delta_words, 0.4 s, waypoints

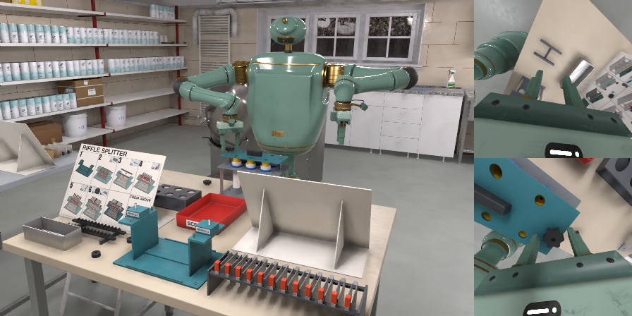R -28 454 1771, 1 100 -1, -94 1 -34, 55. L 414 364 1562, 0 100 0, -11 0 -99, 40. Base. Camera 663, 0 27 96, 100 -1 0

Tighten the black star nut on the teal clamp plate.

R right 0 ccw 18 L right 0
